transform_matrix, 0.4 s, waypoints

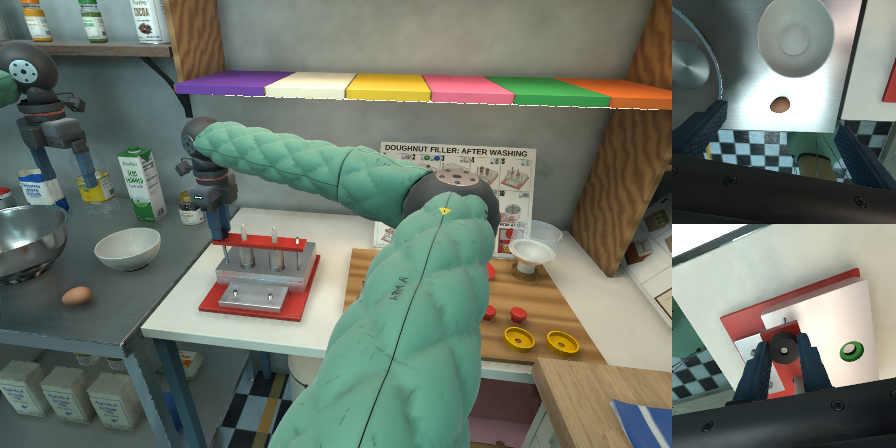R 773 178 146, 0 0 -100, 100 8 0, 27. L 674 459 272, 0 0 -100, 0 -100 0, 110. Base. Camera 202 -290 551, 83 28 -49, 32 -95 1
right matrix: -0.078 0.997 0.001 0.773 0.997 0.078 0.003 0.178 0.002 0.001 -1.000 0.146; gripper: 0.027
left matrix: 1.000 0.001 -0.001 0.674 0.001 -1.000 0.000 0.459 -0.001 0.000 -1.000 0.272; gripper: 0.110
base: 0.000 0.000 0.000

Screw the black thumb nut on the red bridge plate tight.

right matrix: 0.747 0.665 0.002 0.772 0.665 -0.747 0.000 0.177 0.001 0.001 -1.000 0.145; gripper: 0.017
left matrix: 1.000 0.001 -0.002 0.674 0.001 -1.000 0.001 0.458 -0.002 -0.001 -1.000 0.270
